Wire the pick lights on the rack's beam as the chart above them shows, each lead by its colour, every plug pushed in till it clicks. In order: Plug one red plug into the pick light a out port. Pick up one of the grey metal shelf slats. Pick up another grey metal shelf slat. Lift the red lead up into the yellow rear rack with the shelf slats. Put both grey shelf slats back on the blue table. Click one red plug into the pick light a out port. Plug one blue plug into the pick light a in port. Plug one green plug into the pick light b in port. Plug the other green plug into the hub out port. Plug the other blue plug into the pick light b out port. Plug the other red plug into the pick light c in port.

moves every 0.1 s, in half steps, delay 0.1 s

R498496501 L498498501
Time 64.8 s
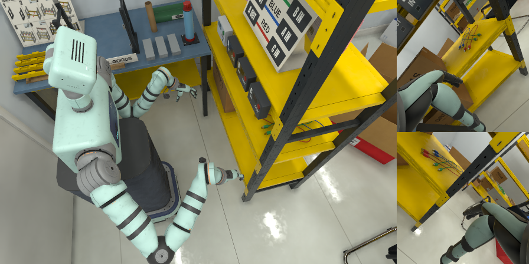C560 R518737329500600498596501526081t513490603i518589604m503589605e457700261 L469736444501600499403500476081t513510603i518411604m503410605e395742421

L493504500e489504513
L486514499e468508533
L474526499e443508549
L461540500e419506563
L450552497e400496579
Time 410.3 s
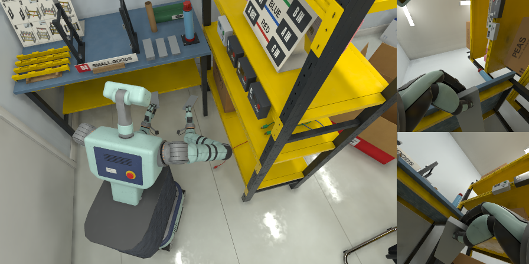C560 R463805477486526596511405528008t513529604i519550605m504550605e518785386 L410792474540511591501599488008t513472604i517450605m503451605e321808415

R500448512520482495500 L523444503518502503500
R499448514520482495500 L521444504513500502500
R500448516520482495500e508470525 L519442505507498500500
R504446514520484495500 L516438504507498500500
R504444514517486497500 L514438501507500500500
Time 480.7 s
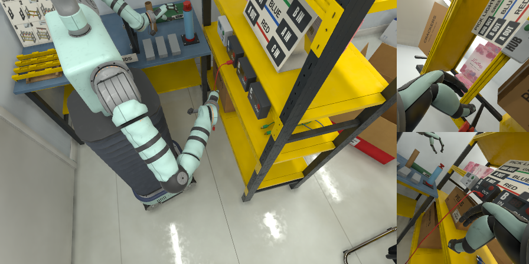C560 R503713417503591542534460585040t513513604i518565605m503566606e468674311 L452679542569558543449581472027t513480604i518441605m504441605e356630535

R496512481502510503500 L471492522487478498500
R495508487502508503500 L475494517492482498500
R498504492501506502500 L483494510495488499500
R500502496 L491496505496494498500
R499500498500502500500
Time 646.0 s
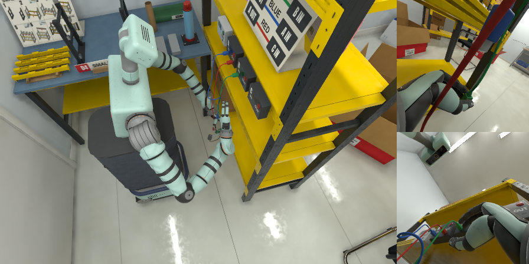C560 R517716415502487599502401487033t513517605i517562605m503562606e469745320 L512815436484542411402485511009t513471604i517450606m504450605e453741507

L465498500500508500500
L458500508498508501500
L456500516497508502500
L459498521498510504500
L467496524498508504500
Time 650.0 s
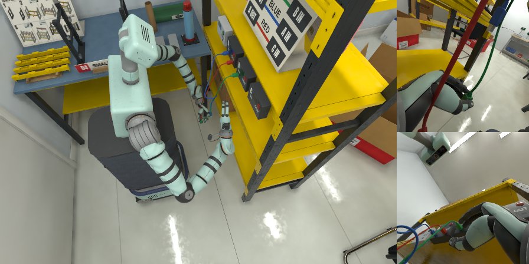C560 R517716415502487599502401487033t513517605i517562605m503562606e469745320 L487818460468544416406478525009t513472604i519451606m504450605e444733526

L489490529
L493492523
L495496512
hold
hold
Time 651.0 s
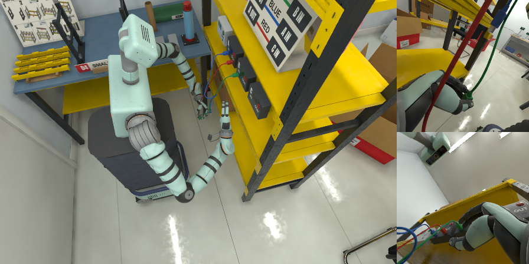C560 R517716415502487599502401487033t513517605i517562605m503562606e469745320 L485817466466544417406477526009t513472604i519451606m504450605e443730529

hold
hold
hold
hold
L496494500501502502500
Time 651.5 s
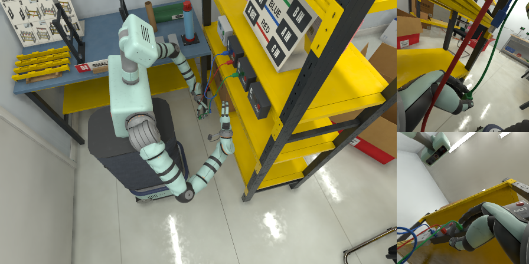C560 R517716415502487599502401487033t513517605i517562605m503562606e469745320 L485817466466544417406477526009t513472604i519451606m504450605e443730529

L490490499501504502500
L486486499500506500500
L481484499498508501500
L476480498499510503500
L474478499499510503500
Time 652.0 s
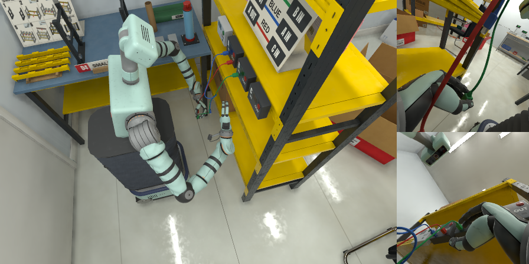C560 R517716415502487599502401487033t513517605i517562605m503562606e469745320 L481814465461543419408476531009t513472604i519451606m504450605e443728530

L472476500499512503500
L475476501499512503500
L475476501498508504500
L475474501496506505500
L475476501494506506500
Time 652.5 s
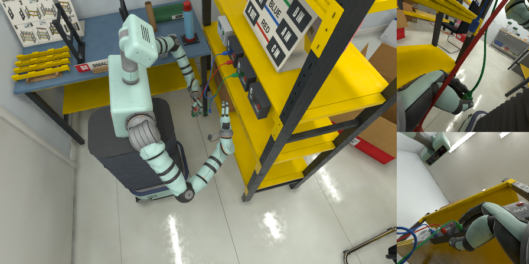C560 R517716415502487599502401487033t513517605i517562605m503562606e469745320 L474808466453541422412474539009t513472604i519451606m504450605e444722534

L477476500493506504500
L480476502495506503500
L482478501496506505500
L486482499
L491486501498502501500
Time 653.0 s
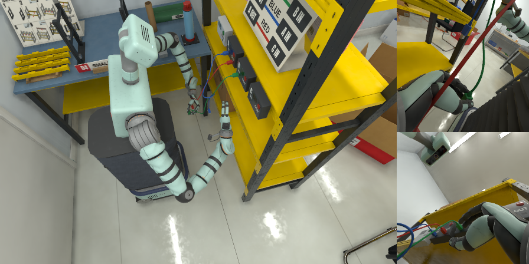C560 R517716415502487599502401487033t513517605i517562605m503562606e469745320 L468802466448536423415472545009t513472604i519451606m504450605e443718536

hold
L497496499
hold
hold
hold
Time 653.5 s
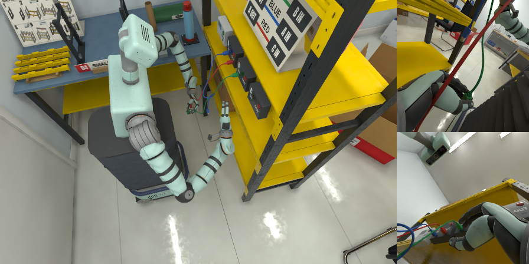C560 R517716415502487599502401487033t513517605i517562605m503562606e469745320 L468801466447535423415472545009t513472604i519451606m504450605e443717537

hold
hold
L499498498
hold
hold
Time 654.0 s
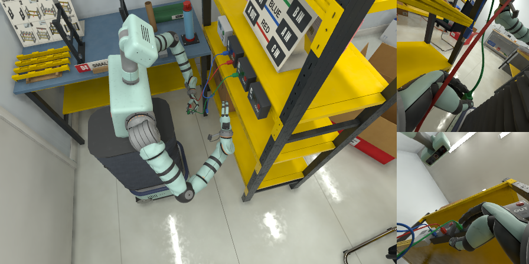C560 R517716415502487599502401487033t513517605i517562605m503562606e469745320 L468801466447535423415472545009t513472604i519451606m504450605e443717537

hold
hold
hold
hold
hold
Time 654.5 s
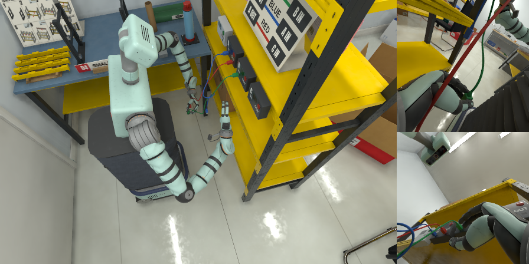C560 R517716415502487599502401487033t513517605i517562605m503562606e469745320 L468801466447535423415472545009t513472604i519451606m504450605e443717537

hold
hold
hold
R497496502502498503500
R494498510502494511500e510492501
R493500520500490521500e521482497
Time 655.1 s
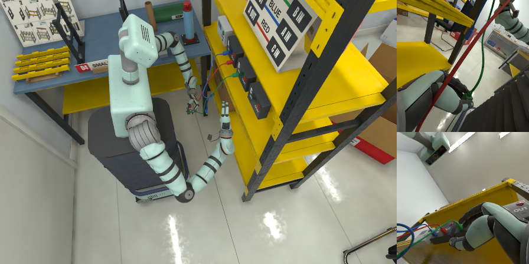C560 R516716415502487599504401487033t513517605i517562605m503562606e469745320 L468801466447535423415472545009t513472604i519451606m504450605e443717537

R491508528499488533500e527476496
R491520536495484542500e534472494
R492536537489482553500e538464494
R492558537481486562500e537458492
R489582529470488568500e535452489
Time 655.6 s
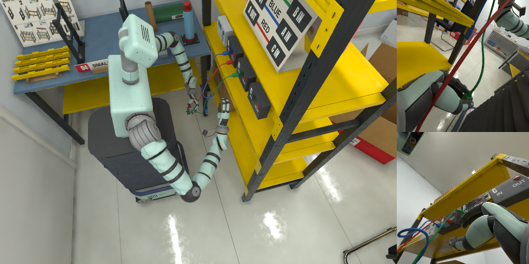C560 R515722424493489599539408493033t513517605i517562605m503562606e477738319 L468802466447535423415472545009t513472604i519451606m504450605e443717537

R487604517462490571500e534448487
R483616498455494570500e531446486
R479622480452498565500e526446485
R477618465454502559500e521452485
R476602454457504553500e515456486
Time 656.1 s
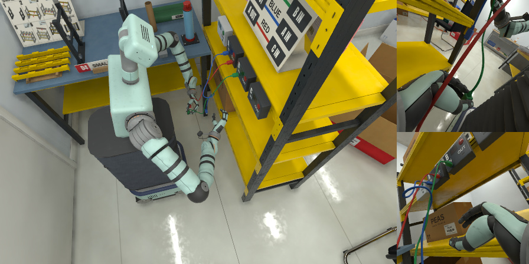C560 R510754426484517597587455522033t513517605i517562605m503562606e485724315 L468801466447535423415472545009t513472604i519451606m504450605e443717537

R476582454465504543500e512464488
R481556463473504530500
R486530476482502517500e505484497
R494510490
R499500498498500501500
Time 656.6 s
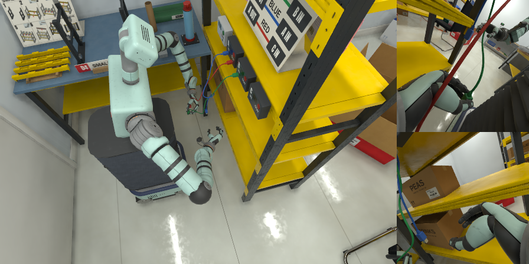C560 R504775415478537590597496526033t513517605i517562605m503562606e487716312 L468801466447535423415472545009t513472604i519451606m504450605e443717537

hold
hold
R499498505500498500500t500501500i500499500m500499500
R500498512500496500500t500502500
R502500520500494500500
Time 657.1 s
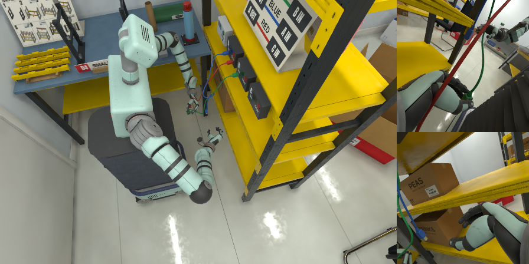C560 R504776416476537590596497527032t513517605i517561605m503561606e488716312 L468801466447535423415472545009t513472604i519451606m504450605e443717537

R502500527502490499500m500499500
R501500534502488499500i500499500
R502500536500488500500
R498500536500488500500
R495500535500488500500t500501500m500499500
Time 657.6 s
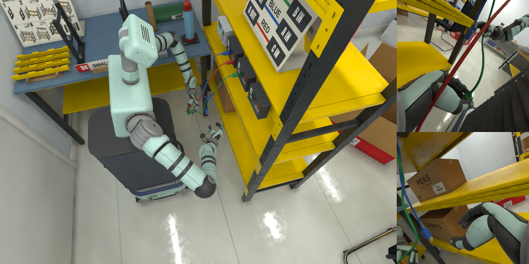C560 R504777425467537587593497536029t513518605i517560605m503560606e491719318 L468801466447535423415472545009t513472604i519451606m504450605e443717537

R495498535500488500500
R494498534502488499500i500499500
R491498533502488499500e520502535
R491498533500488500500t500501500
R488498535
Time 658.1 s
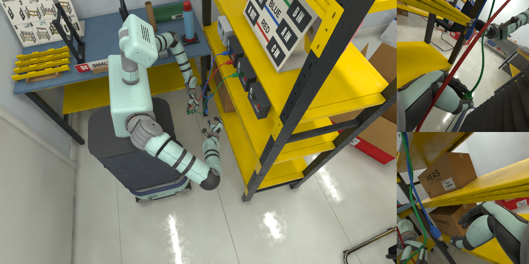C560 R503777434457536583588496547028t513519605i517559605m503559606e496721326 L468801466447535423415472545009t513472604i519451606m504450605e443717537

R484498532m500499500
R484496528
R484496523t500501500i500499500
R488498519
R493498511
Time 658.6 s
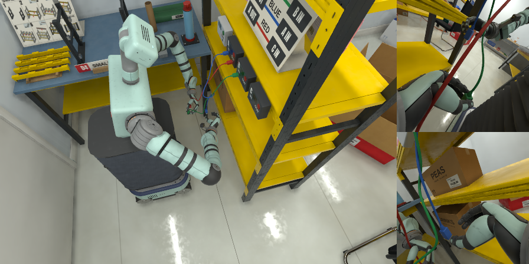C560 R499778443456536582587496549026t513520605i517559605m503558606e497724332 L468801466447535423415472545009t513472604i519451606m504450605e443717537

R496496505
hold
hold
R497496502502502499500
R494496506502504499500
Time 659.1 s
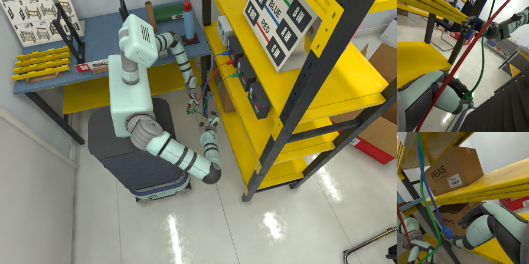C560 R499778444456536582587496548025t513520605i517558605m503558606e497725334 L468801466447535423415472545009t513472604i519451606m504450605e443717537

R488496512502506499500
R485496514503508498500
R486494515504510500500
R486494515504510500500
R488496512503506498500
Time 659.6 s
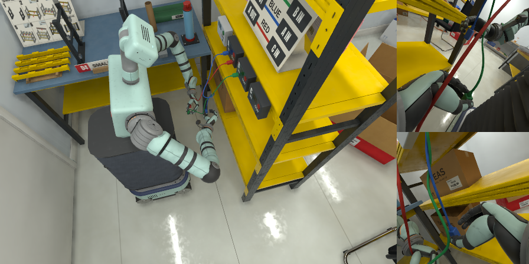C560 R496777448462534586591494542025t513520605i517558605m503558606e497728336 L468801466447535423415472545009t513472604i519451606m504450605e443717537

R491498508502504499500
hold
hold
hold
Rt500506500i501495500m500494500
hold
